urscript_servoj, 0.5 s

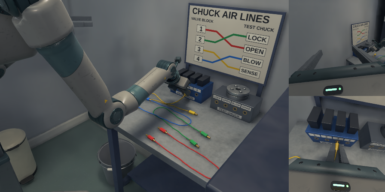R joints 18 2 -3 85 1 -60 3, 746 -233 51, 68 1 -74, 1 -100 0, 14. L joints -3 26 20 123 -102 50 -37, 589 322 365, 84 -54 -7, -54 -84 -2, 128. Torso joints 901. Base. Camera -135 -795 629, 62 61 -50, 69 -72 -2
servoj([0.3152, 0.0347, -0.0548, 1.4821, 0.0201, -1.0495, 0.0487]) # right
rq_move(228) # right
servoj([-0.0609, 0.4577, 0.3459, 2.1547, -1.7809, 0.8703, -0.6529]) # left
rq_move(0) # left
set_torso([0.901])
set_base([0.000, 0.000, 0.0000])

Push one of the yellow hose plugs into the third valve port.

servoj([0.3008, 0.0335, -0.0537, 1.5006, 0.0115, -1.0306, 0.0530]) # right
rq_move(255) # right
set_base([0.000, 0.000, 0.0003])
